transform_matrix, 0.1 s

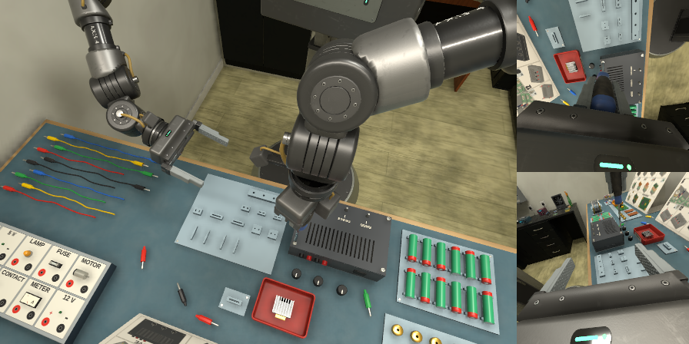R 513 -85 167, -11 96 -25, 99 12 0, 110. L 557 154 223, 0 0 -100, -98 20 0, 29. Base. Camera 777 200 719, -45 -28 -85, -50 86 -2
right matrix: -0.025 0.993 -0.113 0.513 0.253 0.116 0.961 -0.085 0.967 -0.005 -0.254 0.167; gripper: 0.110
left matrix: -0.200 -0.980 -0.001 0.557 -0.980 0.200 -0.003 0.154 0.003 0.000 -1.000 0.223; gripper: 0.029
base: 0.000 0.000 0.000

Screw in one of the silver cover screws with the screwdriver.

right matrix: -0.025 0.993 -0.113 0.512 0.252 0.116 0.961 -0.086 0.967 -0.004 -0.254 0.167
left matrix: 0.267 -0.964 0.001 0.556 -0.964 -0.267 -0.003 0.154 0.003 0.000 -1.000 0.224; gripper: 0.000
